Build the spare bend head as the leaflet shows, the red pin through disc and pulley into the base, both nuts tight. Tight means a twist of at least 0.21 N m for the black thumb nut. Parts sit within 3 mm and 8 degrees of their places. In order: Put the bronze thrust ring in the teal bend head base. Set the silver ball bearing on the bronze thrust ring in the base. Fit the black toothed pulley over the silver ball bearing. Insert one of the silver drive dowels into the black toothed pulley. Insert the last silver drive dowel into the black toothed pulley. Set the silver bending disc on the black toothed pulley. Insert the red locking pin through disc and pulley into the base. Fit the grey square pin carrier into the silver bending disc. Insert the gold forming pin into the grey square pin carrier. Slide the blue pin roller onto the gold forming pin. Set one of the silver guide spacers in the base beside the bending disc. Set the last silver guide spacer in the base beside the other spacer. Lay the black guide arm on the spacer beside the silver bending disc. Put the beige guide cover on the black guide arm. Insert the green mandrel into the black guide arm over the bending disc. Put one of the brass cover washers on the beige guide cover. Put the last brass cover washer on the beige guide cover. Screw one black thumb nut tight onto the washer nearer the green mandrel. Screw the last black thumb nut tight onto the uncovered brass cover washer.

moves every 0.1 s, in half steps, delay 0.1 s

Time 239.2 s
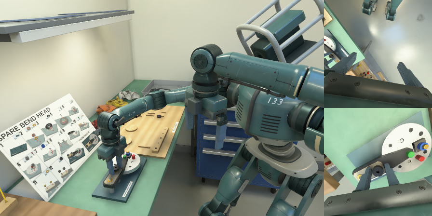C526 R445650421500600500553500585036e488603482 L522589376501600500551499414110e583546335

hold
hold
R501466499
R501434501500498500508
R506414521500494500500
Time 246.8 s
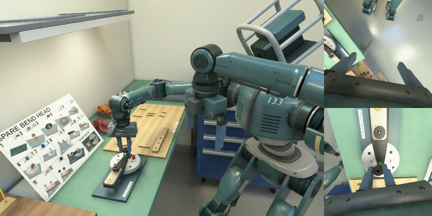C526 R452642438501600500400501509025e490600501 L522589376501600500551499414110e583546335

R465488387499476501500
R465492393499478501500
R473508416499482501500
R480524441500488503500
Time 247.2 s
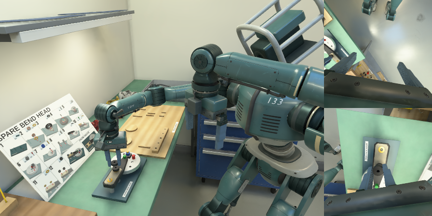C526 R445640415501600500400501492025e488596475 L522589376501600500551499414110e583546335

R488522473
R495510491499498501500
hold
hold
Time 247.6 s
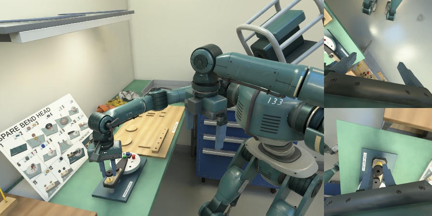C526 R443644407500600500401500487025e489596465 L522589376501600500551499414110e583546335

hold
hold
R500504500
R500508500
R497510500
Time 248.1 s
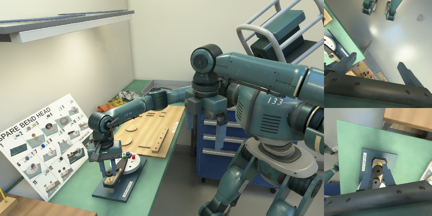C526 R443644407500600500401500487025e489596465 L522589376501600500551499414110e583546335

R497510500
R497510500
R499508499
R500506500
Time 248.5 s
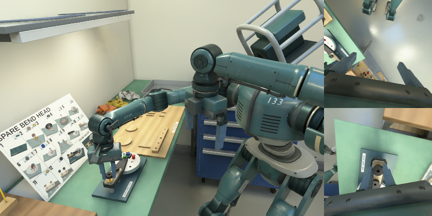C526 R442646407500600500401500487025e490597465 L522589376501600500551499414110e583546335

R500506500
R499506501500502500500
R500506500
R500504500
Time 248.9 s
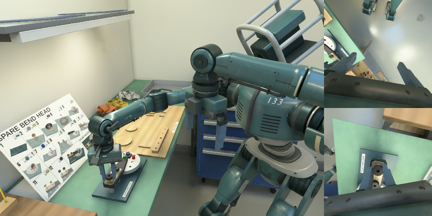C526 R442648407500600500401500487025e490598465 L522589376501600500551499414110e583546335

R500504500
R500504500
R501504499
hold
hold
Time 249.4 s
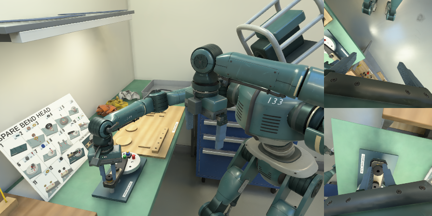C526 R442648407500600500401500487025e490598465 L522589376501600500551499414110e583546335

R501504499500520500500
R499504499499558499500
R499504499499586499500
R499502499499598499500
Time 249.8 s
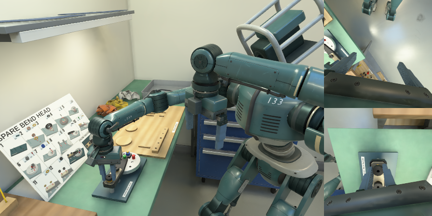C526 R442648407500600500401500513025e490598465 L522589376501600500551499414110e583546335

R500502500499600499500
R500504500499600499500
R500502500500598497500
R500502500500598497500
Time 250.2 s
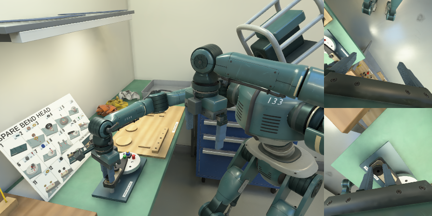C526 R442648407499600500433500575025e490599465 L522589376501600500551499414110e583546335

R500502500499598499500
R500502500499598499500
R501502499499598499500
R501502499497600497500
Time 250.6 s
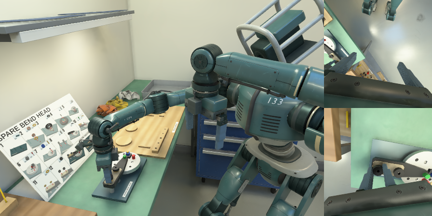C526 R441648408500600501497499600025e490599464 L522589376501600500551499414110e583546335

R501502499497600497500
R501502499499598499500
R501502499499598499500
R501500499499598499500
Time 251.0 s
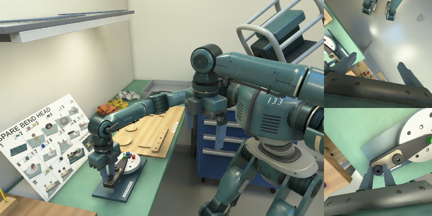C526 R442648408500600500563500578025e490600464 L522589376501600500551499414110e583546335

R501502499499598499500
R501502499499598499500
R501500499499598499500
R500502497499598499500
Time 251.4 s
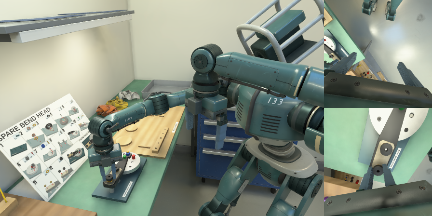C526 R442649408500600500598500518025e490601465 L522589376501600500551499414110e583546335

R500502497499596499500
R500502497497566500500
R500502497497528500500
hold
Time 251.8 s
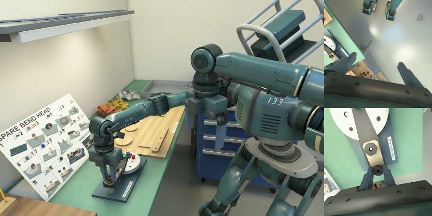C526 R442649408500600500593500464025e490602465 L522589376501600500551499414110e583546335

hold
R500502497499500499511
hold
hold
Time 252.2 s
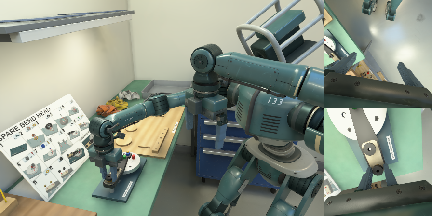C526 R442649408500600500593500463035e490602465 L522589376501600500551499414110e583546335

hold
R499500501499482501500
R499500499499440501500
R499500499501404501500
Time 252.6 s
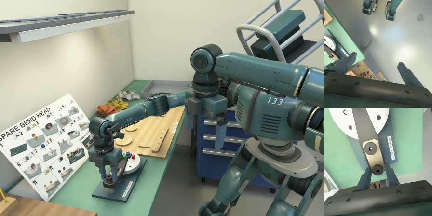C526 R442649408500600499596500472036e490602465 L522589376501600500551499414110e583546335

R499498499501388501500
R500500500501386501500
R500500500500386503500
R500500500499386501500
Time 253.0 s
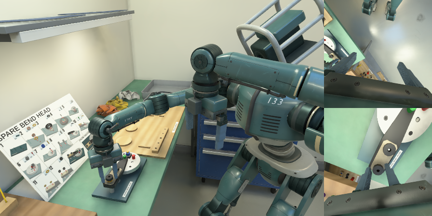C526 R442649408500600500587500549036e490601465 L522589376501600500551499414110e583546335

R500500500500386500500
R500500500501386501500
R501500499501384501500
R500500500500384503500
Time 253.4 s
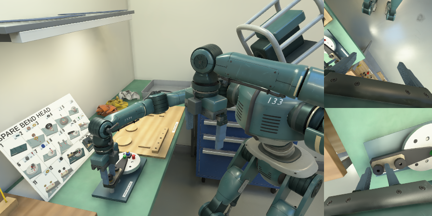C526 R442649407500600500524500597036e490600465 L522589376501600500551499414110e583546335

R500500500499384501500
R500500500500386500500
R500500500501386501500
R500500500500386503500
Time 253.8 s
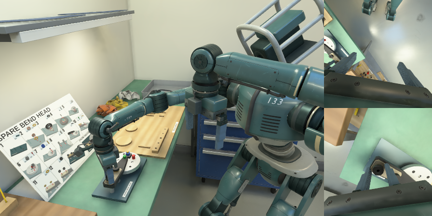C526 R442649407500600500445500584036e490599465 L522589376501600500551499414110e583546335

R500500500499386501500
R500500500500386500500
R500500500501386501500
R500500500501384501500
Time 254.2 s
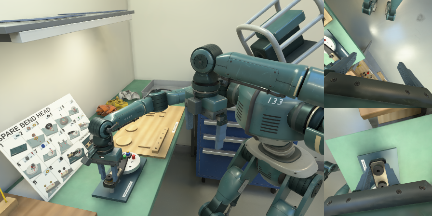C526 R442649407500600500401500517036e489598465 L522589376501600500551499414110e583546335

R500500500500384500500
R500500500500386500500
R500500500499386501500
R500500500499386501500
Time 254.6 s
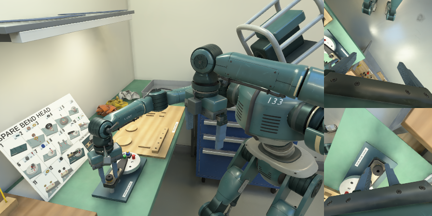C526 R442649407500600500421500439036e489597465 L522589376501600500551499414110e583546335

R500500500501384501500
R500500500501384501500
R501500499500384500500
R500500500499386501500
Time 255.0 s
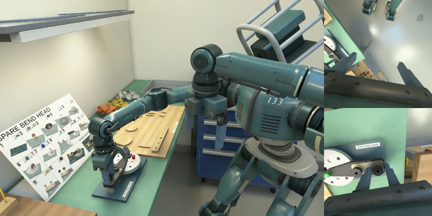C526 R442649407500600500491500400036e489596465 L522589376501600500551499414110e583546335

R500500500500386503500
R500500500501402501500
R500500500500444500500
hold
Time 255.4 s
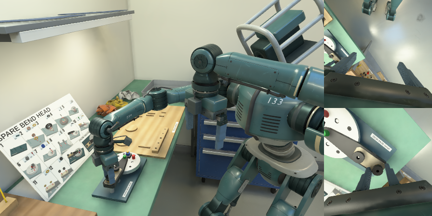C526 R442649407500600500560500420036e489596466 L522589376501600500551499414110e583546335

R500500500500498500500
R500500500500500500464
hold
hold
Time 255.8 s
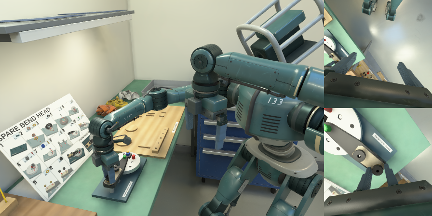C526 R442649407500600499562500422029e489596466 L522589376501600500551499414110e583546335

hold
R501500499500518500500
R501500499501560499500
R501500499500596497500
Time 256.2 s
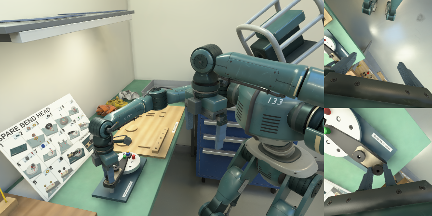C526 R442649408500600500555500416027e489596466 L522589376501600500551499414110e583546335

R501500499499612499500
R501500499499614499500
R501500499499614499500
R501500499499614499500e500508500
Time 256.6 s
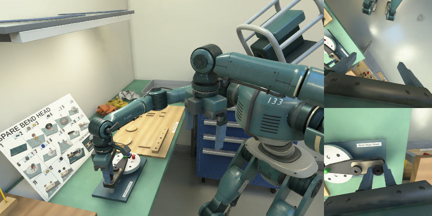C526 R442649408500600500478500402027e489596466 L522589376501600500551499414110e583546335

R501500499499614499500
R501500499499616499500
R501500499499614499500
R501500499499614499500
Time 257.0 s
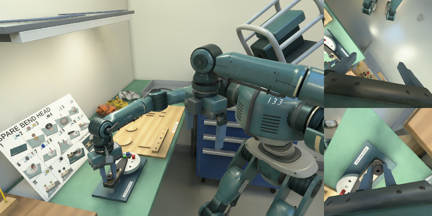C526 R442649408500600500414500450027e489597465 L522589376501600500551499414110e583546335

R500500497499614499500
R500500497499616499500
R500500497499616499500
R501500499499614499500
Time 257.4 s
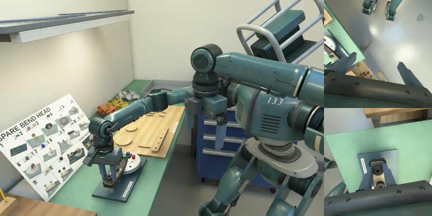C526 R442649408500600500404500529027e490598465 L522589376501600500551499414110e583546335

R501500499499614499500
R500500497499614499500
R500500497500614497500
R500500497499614499500
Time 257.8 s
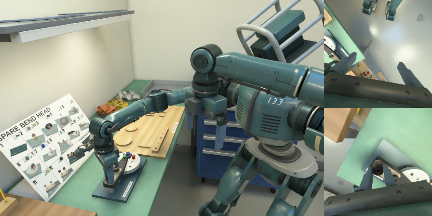C526 R442649408499600500456500590027e490598466 L522589376501600500551499414110e583546335

R500500497499614499500e503512497
R500500497499616499500
R500500497499616499500
R500500497497614500500
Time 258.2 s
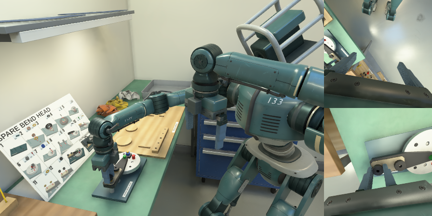C526 R442649408500600501535499593027e490600464 L522589376501600500551499414110e583546335

R500500497497614500500
R500500497499616499500
R500500497499616499500
R500500497499616499500
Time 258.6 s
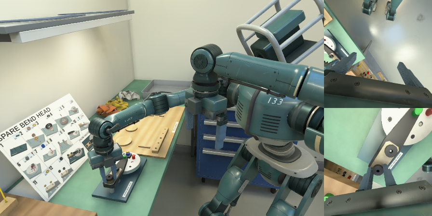C526 R442649408500600500593500537027e490601464 L522589376501600500551499414110e583546335

R500500497499614499500
R500500497499598499500
R500500497499556499500
hold
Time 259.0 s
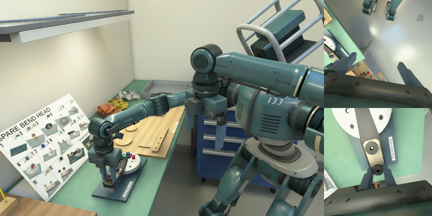C526 R442649408500600500594500466027e490602464 L522589376501600500551499414110e583546335

hold
R500500500499500501510
hold
R500500500
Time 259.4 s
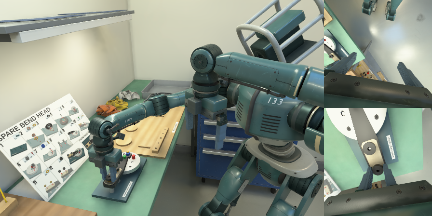C526 R442649407500600500593500463033e490602464 L522589376501600500551499414110e583546335

hold
R499500501500496500500
R499500501500462500500
R500500500500420500500
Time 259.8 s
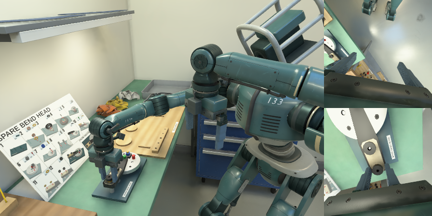C526 R442649407500600499594500466036e490602465 L522589376501600500551499414110e583546335

R500500500501392501500
R500500500501386501500
R500500500500384503500
R500500500499386501500
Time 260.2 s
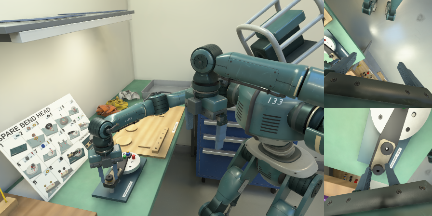C526 R442649407500600500592500540036e490601464 L522589376501600500551499414110e583546335

R500500500500386500500
R500500500501386501500
R501500499501384501500
R500500500500386503500
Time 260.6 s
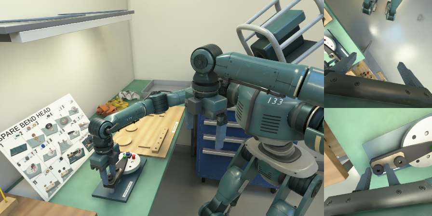C526 R442649407500600500533500594036e490600465 L522589376501600500551499414110e583546335

R500500500499386501500
R500500500500386500500
R500500500501386501500
R500500500500384503500
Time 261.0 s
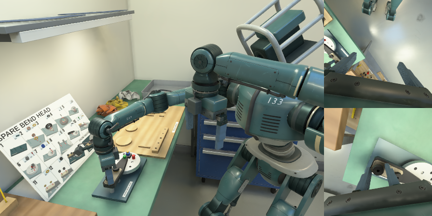C526 R442649407500600500454500589036e490599465 L522589376501600500551499414110e583546335

R500500500499386501500
R500500500500386500500
R500500500501386501500
R500500500501386501500
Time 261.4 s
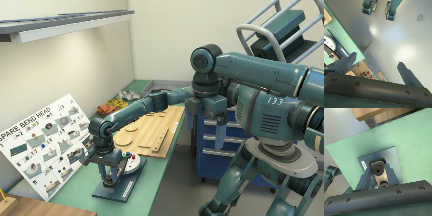C526 R442649407500600500404500527036e490598465 L522589376501600500551499414110e583546335

R500500500500384500500
R500500500500384500500
R500500500499386501500
R500500500499386501500
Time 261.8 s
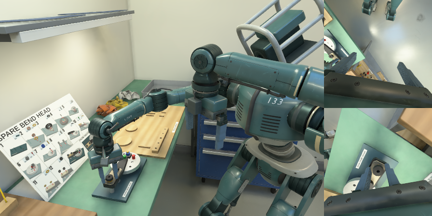C526 R442649407500600500415500447036e490597465 L522589376501600500551499414110e583546335

R500500500500386500500
R500500500501386501500
R500500500500384503500
R500500500499386501500
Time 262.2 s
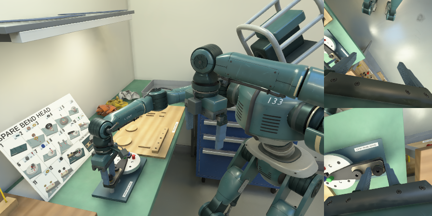C526 R442649407500600500481500402036e489596465 L522589376501600500551499414110e583546335

R500500500500386500500
R500500500501388501500
R500500500501422501500
R500500500500466500500
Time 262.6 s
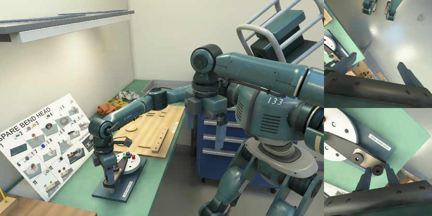C526 R442649407500600500557500418036e489596466 L522589376501600500551499414110e583546335

hold
R500500500500500500464
R500500500
hold
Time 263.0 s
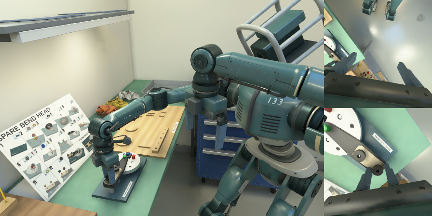C526 R442649407500600500562500422030e489596466 L522589376501600500551499414110e583546335

hold
R501500499500502500500
R501500499500536500500
R501500499500580500500
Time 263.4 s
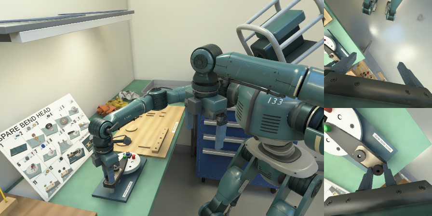C526 R442649408500600500560500420027e489596466 L522589376501600500551499414110e583546335

R501500499499608499500
R501500499499614499500
R501500499499614499500
R501500499499616499500e500512497
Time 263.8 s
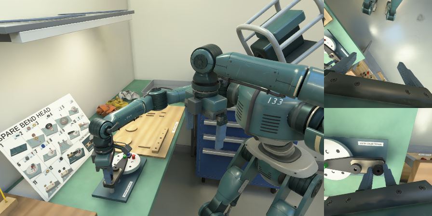C526 R442649408500600500489500401027e489596466 L522589376501600500551499414110e583546335

R501500499499616499500
R501500499499616499500
R501500499499614499500
R501500499499614499500
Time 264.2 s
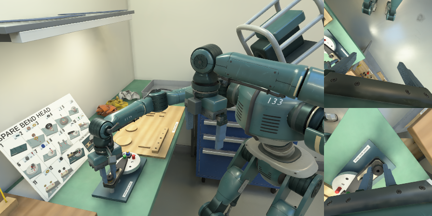C526 R442649408500600500419500441027e489598465 L522589376501600500551499414110e583546335

R501500499499614499500
R500500497499614499500
R500500497499614499500
R500500497497616497500
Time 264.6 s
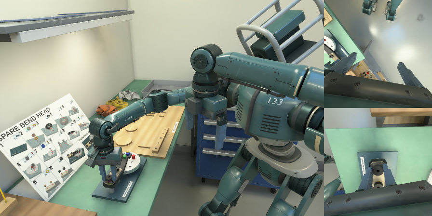C526 R442649408500600500402499518027e490598465 L522589376501600500551499414110e583546335

R500500497497616497500
R500500497499614499500
R500500497499616499500
R500500497499616499500
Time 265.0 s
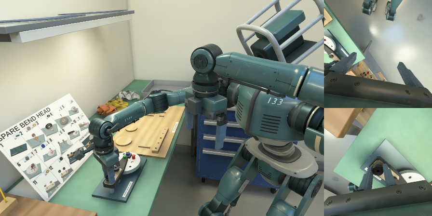C526 R442649408500600500446500584027e490599465 L522589376501600500551499414110e583546335

R500500497499616499500
R500500497499614499500
R500500497499614499500
R500500497499614499500
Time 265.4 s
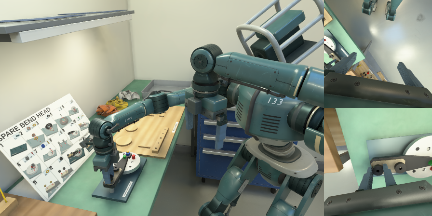C526 R442649408500600501525499597027e490600465 L522589376501600500551499414110e583546335

R500500497497616500500
R500500497497616500500
R500500497499616499500
R500500497499614499500
